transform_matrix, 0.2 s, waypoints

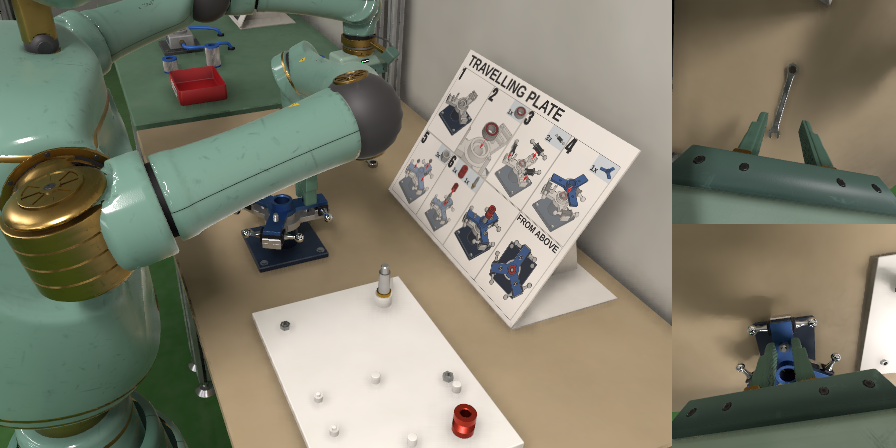R 430 68 84, 1 0 -100, 6 -100 0, 22. L 646 329 94, 0 -1 -100, -99 -13 0, 44. Base. Camera 107 -796 640, 33 76 -56, 92 -40 0
right matrix: 0.998 0.057 0.010 0.430 0.057 -0.998 -0.003 0.068 0.009 0.004 -1.000 0.084; gripper: 0.022
left matrix: 0.130 -0.992 -0.003 0.646 -0.991 -0.130 -0.006 0.329 0.005 0.004 -1.000 0.094; gripper: 0.044
base: 0.000 0.000 0.000

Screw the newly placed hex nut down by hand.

right matrix: 0.947 0.322 0.009 0.430 0.322 -0.947 -0.001 0.068 0.009 0.004 -1.000 0.085
